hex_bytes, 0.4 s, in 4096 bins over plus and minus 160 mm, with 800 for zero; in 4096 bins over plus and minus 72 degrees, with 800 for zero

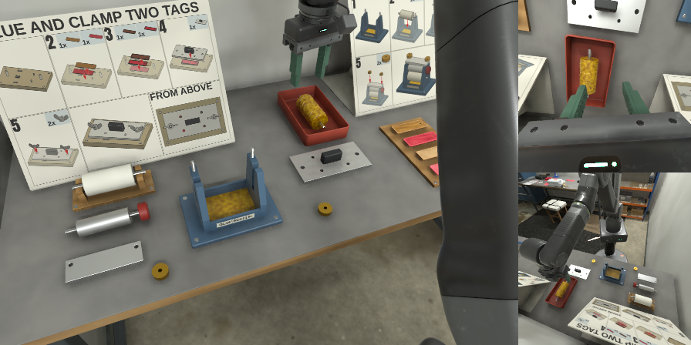R 111 390 653, 0 100 1, -85 0 -53, 55. Base. Camera 535, 2 72 69, 100 -2 0

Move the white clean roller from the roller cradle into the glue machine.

88CB847377FC7FC637810800800800
